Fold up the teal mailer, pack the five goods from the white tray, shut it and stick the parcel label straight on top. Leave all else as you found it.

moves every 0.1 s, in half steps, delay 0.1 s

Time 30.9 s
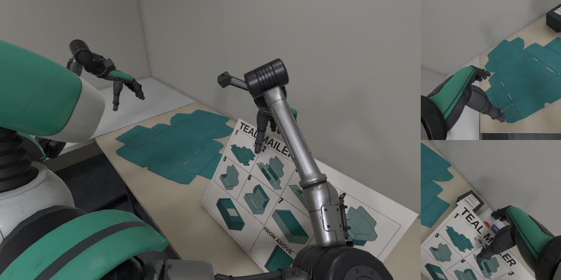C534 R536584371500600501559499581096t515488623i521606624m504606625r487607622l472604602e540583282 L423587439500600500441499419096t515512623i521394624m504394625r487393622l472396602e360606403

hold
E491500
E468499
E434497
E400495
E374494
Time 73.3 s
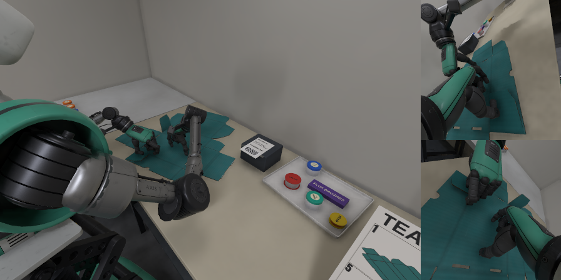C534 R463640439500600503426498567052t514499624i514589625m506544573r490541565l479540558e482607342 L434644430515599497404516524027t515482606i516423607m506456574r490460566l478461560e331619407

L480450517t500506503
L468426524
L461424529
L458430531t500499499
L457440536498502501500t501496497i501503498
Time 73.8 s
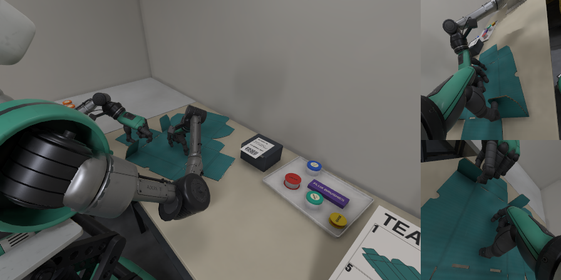C534 R464640439500600503426498567052t514499624i515589625m506544573r490541565l479540558e482607342 L426627435516599497404516524034t515487609i515421609m506456574r490460566l478461560e326614412

L453472557498506501500t501491497i501508498
L450506578498510501500t502488498i502511499
L453528591497512502500t501488499i501511500
L456536593498514501500t500497500i500501500
L457540590498514501500t500493497i501507496m500500498r500500498l501500498
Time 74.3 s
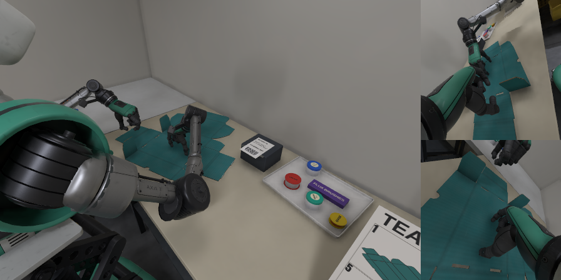C534 R464640439500600503426498567052t514499624i515589625m506544573r490541565l479540558e482607342 L413627453515599494407517532014t517474606i517433608m506456574r490460566l478461560e323609417

L457540590500512500500t500504500i500503500m501500500r500500501l501500500
L456540588500510500500t500500501m500500501r500500501
L455544587500510500500t501499502m500500501r500500501l500500501
L457550583500512500500
L461554574502512499500t500494497i501507497m500500499r500500499l500500499
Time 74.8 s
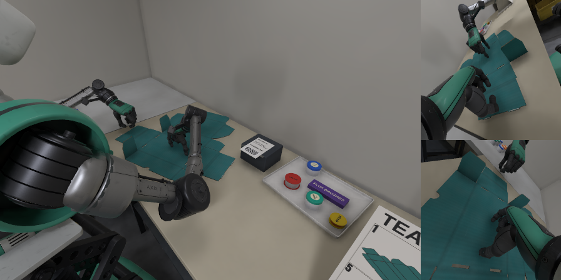C534 R464640439500600503426498567052t514499624i515589625m506544573r490541565l479540558e482607342 L400638475516598492411518541011t518472607i518435608m506457574r490460566l479461560e328604424

L476538545t500499499i500499500m499500500r500500499l500501500
Li500498500m500500501r499500500l500501500
L502504503501500502500t500502501m500500501r500500501l500500501
L502502503i500499501l500499500
hold
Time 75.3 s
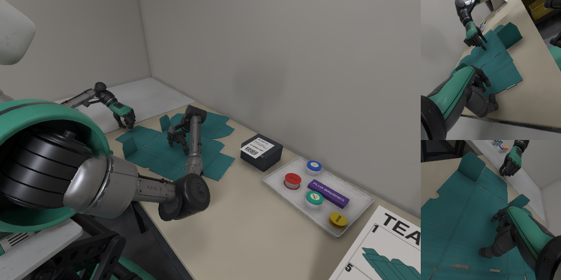C534 R464640439500600503426498567052t514499624i515589625m506544573r490541565l479540558e482607342 L397642480516598492412518544010t517471606i518435608m506457575r490460566l478461560e330602426

L502504503
L501516497498498501500
L500528493498496501500
L501530494500496500500
L504522500
L509512499
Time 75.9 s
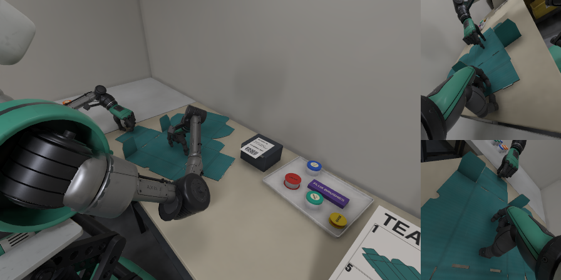C534 R464640439500600503426498567052t514499624i515589625m506544573r490541565l479540558e482607342 L397647478516598492411518542010t517471606i518435608m506457575r490460566l478461560e329604424

L514508496
L516508495t500500501
L516508495
L512506497
L511504498
